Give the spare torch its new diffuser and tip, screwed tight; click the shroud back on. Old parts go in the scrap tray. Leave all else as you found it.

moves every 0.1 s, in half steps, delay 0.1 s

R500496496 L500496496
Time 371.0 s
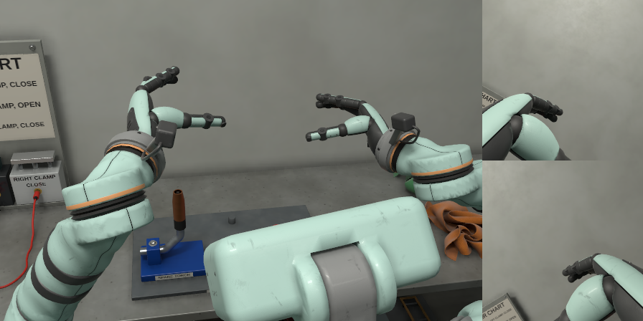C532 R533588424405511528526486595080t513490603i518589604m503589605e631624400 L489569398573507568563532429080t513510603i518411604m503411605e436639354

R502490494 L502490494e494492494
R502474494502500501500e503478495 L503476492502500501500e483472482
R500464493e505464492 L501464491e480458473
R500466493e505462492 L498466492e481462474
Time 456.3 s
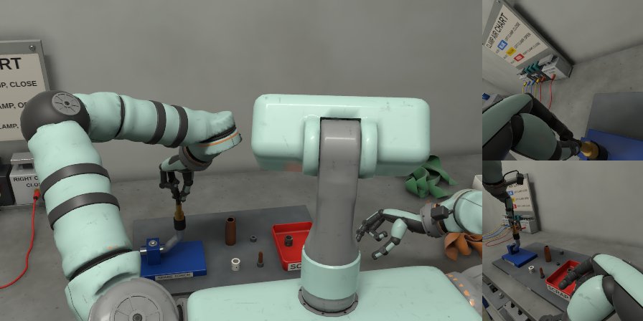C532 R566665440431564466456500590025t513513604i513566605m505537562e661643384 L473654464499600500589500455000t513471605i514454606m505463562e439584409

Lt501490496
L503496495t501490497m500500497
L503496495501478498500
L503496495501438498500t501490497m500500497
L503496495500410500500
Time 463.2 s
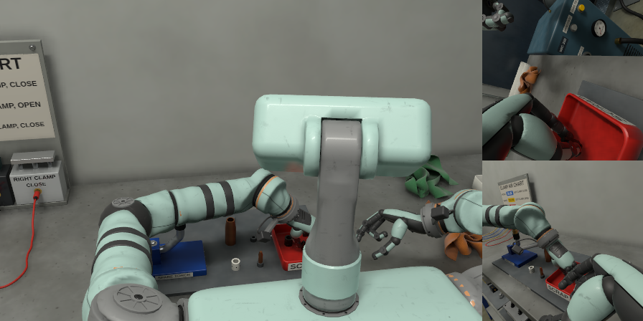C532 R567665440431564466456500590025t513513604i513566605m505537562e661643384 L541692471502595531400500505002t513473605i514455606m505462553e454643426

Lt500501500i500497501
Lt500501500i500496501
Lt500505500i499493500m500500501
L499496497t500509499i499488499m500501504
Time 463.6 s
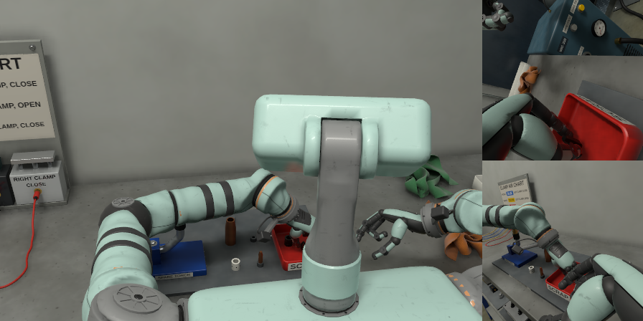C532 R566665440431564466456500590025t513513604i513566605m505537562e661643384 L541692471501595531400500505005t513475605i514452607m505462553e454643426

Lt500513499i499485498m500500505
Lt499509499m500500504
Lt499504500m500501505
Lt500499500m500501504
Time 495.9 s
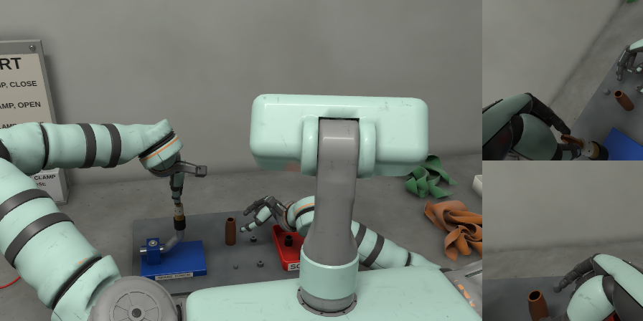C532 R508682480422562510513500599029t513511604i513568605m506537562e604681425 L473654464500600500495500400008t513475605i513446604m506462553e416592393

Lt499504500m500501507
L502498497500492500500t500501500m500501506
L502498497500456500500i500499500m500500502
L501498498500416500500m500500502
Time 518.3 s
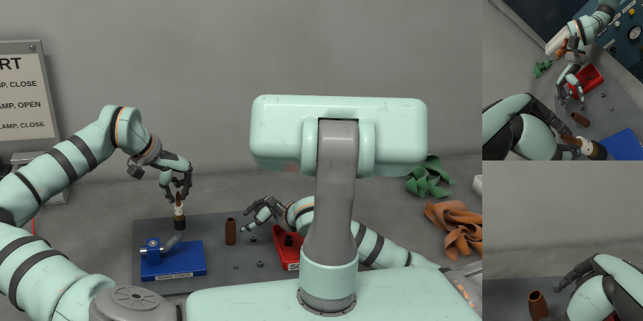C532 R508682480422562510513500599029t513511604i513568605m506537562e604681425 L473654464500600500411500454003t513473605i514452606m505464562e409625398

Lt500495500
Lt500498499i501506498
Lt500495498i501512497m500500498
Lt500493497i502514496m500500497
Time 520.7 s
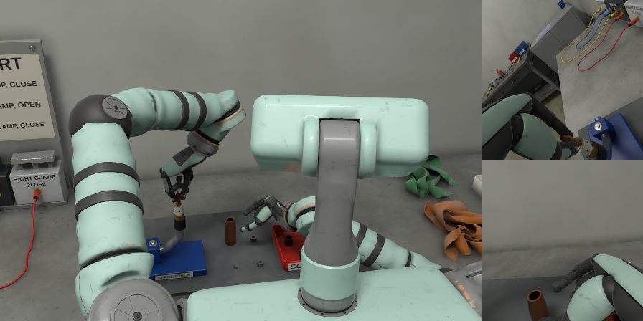C532 R508682480422562510513500599029t513511604i513568605m506537562e604681425 L473654464500600500592500539000t513470604i513453606m506463553e452589418

L500496500501602498500
L501496498501576498500
L504496498500534500500
L503498499500508500500
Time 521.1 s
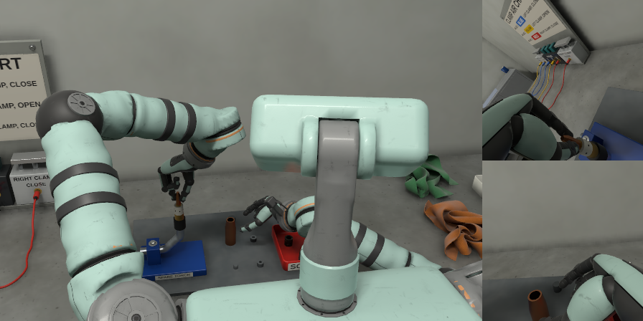C532 R508682479422562510513500599029t513511604i513568605m506537562e604681425 L472654464500600500597500476000t513471604i514454606m506463553e443585412

hold
L504496498
Lt502493498i501509497
Lt501503501i500496501m500503508
Lt501516502i501477502m499495533
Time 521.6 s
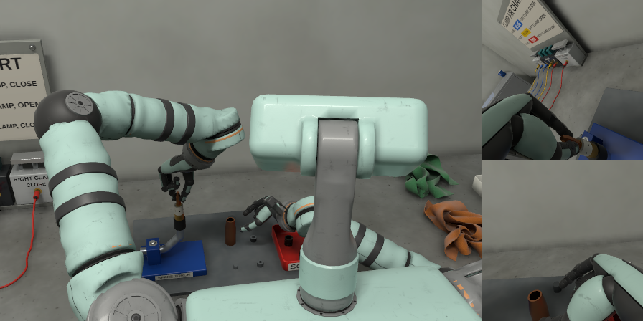C532 R508682480422562510513500599029t513511604i513568605m506537562e604681425 L472654464500600500597500475000t513471604i513454606m506463553e443585412

Lt499529502i504464500m498468549
Lt500535498i503468498m500448541
Li505479497m501453520
Lt500514497i504490498
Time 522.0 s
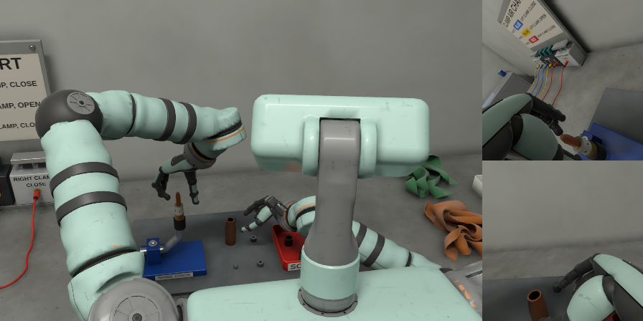C532 R508682479422562510513500599029t513511604i513568605m506537562e604681425 L473654464500600500597500475053t512496607i516421607m505440602e443585412

Li503492498m501489500
Lt500503499
hold
L499496497503500499500t500494501i500502501m500501500
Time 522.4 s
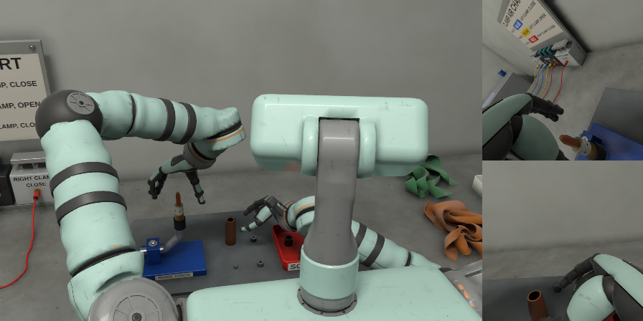C532 R508682480422562510513500599029t513511604i513568605m506537562e604681425 L473654464500600500597500475080t513510603i520411604m506411606e443585412

L499498494511500498500t500488501i500507501m500507499
L499498494521498497500t500484501i500512501m500511500
L498498492528496494500t500487500i500511500m500511500
L499498490533496493500t500488500i500510500m500512500
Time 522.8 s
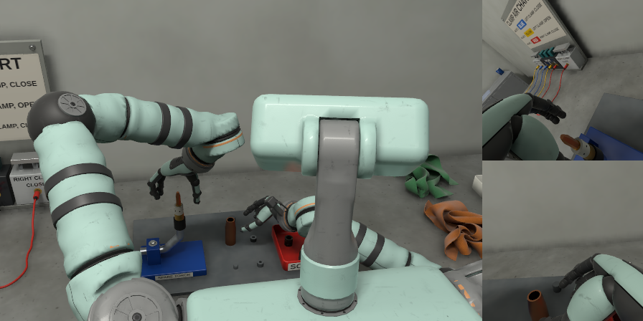C532 R508682480422562510513500599029t513511604i513568605m506537562e604681425 L473654464502599511597501476064t513497605i520421606m505419605e440585411

L499500490536496492500t500487500i500510500m500512500
L498500492536496492500t500491500i500511500m500512500
L498500492536496492500t500494500i500510500m500512500
L501500491534496491500t500497500i500505500m500506500e478520498
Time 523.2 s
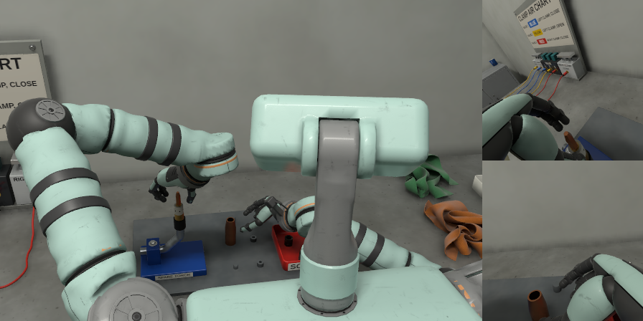C532 R508682479422562510513500599029t513511604i513568605m506537562e604681425 L473654463507594535598501479040t513485605i520432606m505432606e434586408

L500500493530498493500t499500500i500503500e484516499
L499500494525498495500t500496499i500503499m500502499
L500498496517498496500t500499500m500502500
L500498496t500499500m500502500
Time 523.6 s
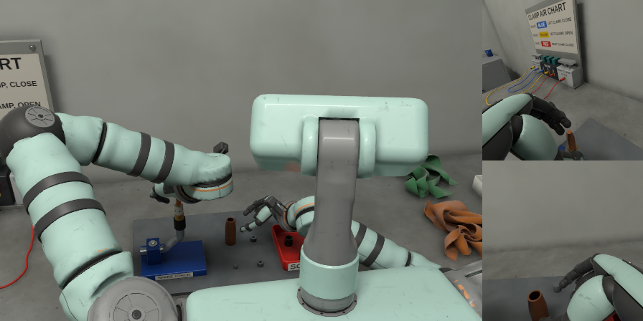C532 R508682480422562510513500599029t513511604i513568605m506537562e604681425 L473655463511582557598500481030t513481604i520439605m505439605e431589407

Lt500496499i500503499m500503499
Lt500499500i500499501m500501500
Lt500496499i500501500m500502499
Lt500502501i500499501m500499501
hold
L499498497
hold
L499496497
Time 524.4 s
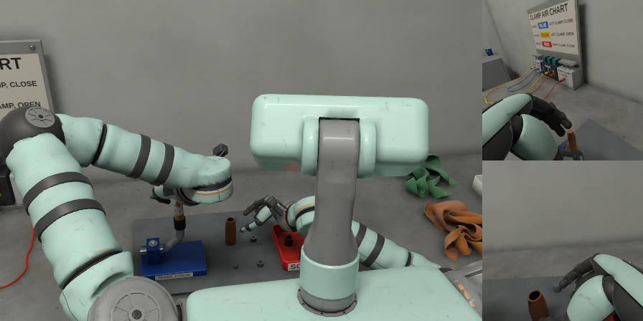C532 R508682480422562510513500599029t513511604i513568605m506537562e604681425 L472655462511581558598500482028t513481605i520440606m505440606e430589407

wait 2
Lt500494500i500506500m500506500
L501498498
Lt500494500i500506500m500506500
Lt500494500i500506500m500506500
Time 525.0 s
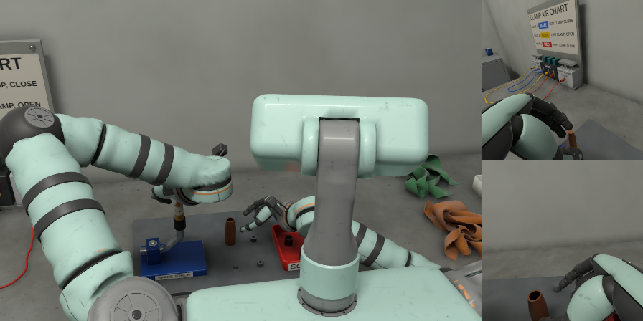C532 R508682480422562510513500599029t513511604i513568605m506537562e604681425 L472655462511581558598500482020t513477605i520444606m505444606e430589407

Lt500495500i500506500m500506500
Lt500495500i500507500m500506500
Lt500494499i500507499m500506499
Lt500494499i500507499m500506499
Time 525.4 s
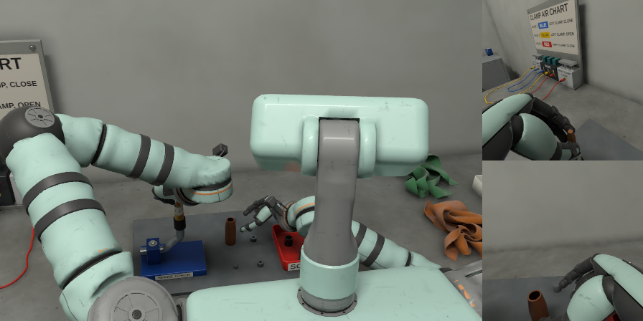C532 R508682480422562510513500599029t513511604i513568605m506537562e604681425 L472655462511581558598500482008t513471605i520451606m505451606e430589407

Lt501493498i499505498m500503498
Lt503478491i497512495m499509495
Lt505465480i495518491m498516490
Lt506462475i495520489m498518488
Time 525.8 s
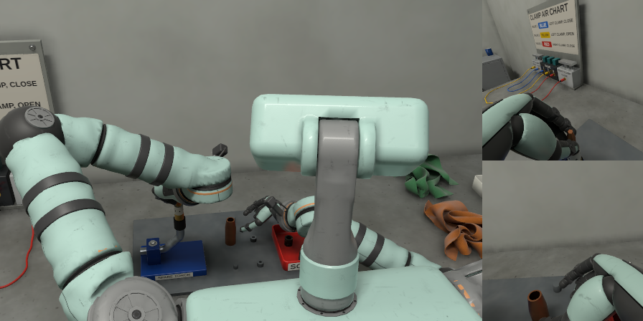C532 R508682480422562510513500599029t513511604i513568605m506537562e604681425 L472655462511581558598500482002t513469605i520454606m505454605e430589407

Lt506462475i494521489m498520487
L502496497t507463476
L502496497500506500500m498521486
L499496497500518500500m498522486
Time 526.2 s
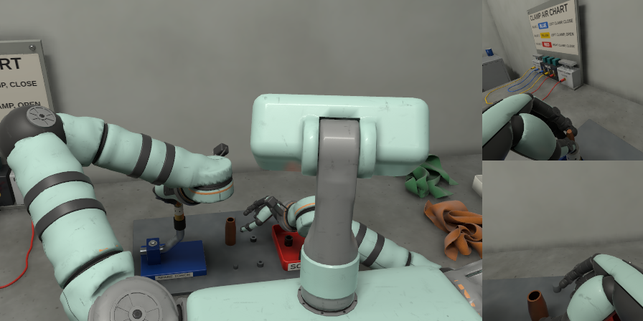C532 R508682480422562510513500599029t513511604i513568605m506537562e604681425 L473655463510581558598500482000t511467604i521455605m505453606e431589407

L499496497500526500500
L499496497501530498500
L498498499501530498500
L498496499500530500500
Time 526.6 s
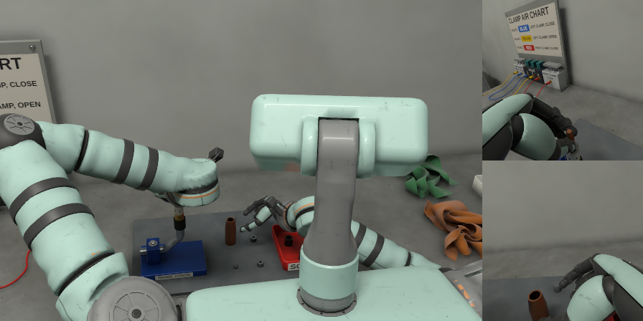C532 R508682479422562510513500599029t513511604i513568605m506537562e604681425 L472655463520581555594500465000t511467604i521455605m505453606e425590403

L499496497500530500500
L498496499501530498500t509464477m498522485
L498496499501530498500
L500496500500530500500
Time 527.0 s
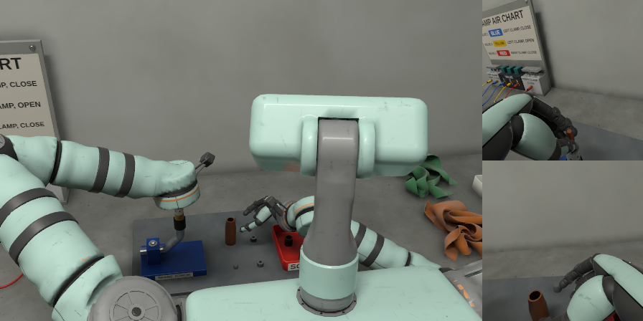C532 R508682480422562510513500599029t513511604i513568605m506537562e604681425 L472655463534581548582500443001t512467604i521455605m505453606e417593396

L500496500500530500500
L501496498500530500500
L501496498501530498500
L501496498501530498500
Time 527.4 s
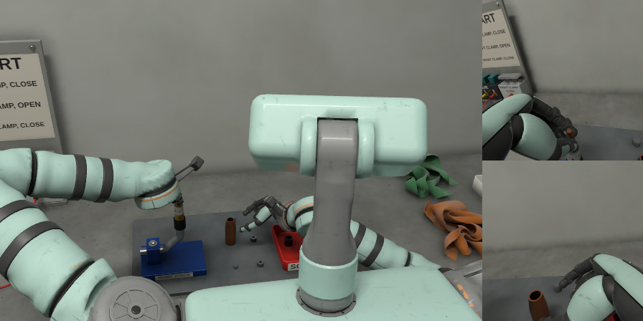C532 R508682480422562510513500599029t513511604i513568605m506537562e604681425 L472655463543581539567500426001t514468604i521455605m505454605e411596390

L503496499500530500500
L503496499500530500500
L503496499500530500500
L503496499498530499500
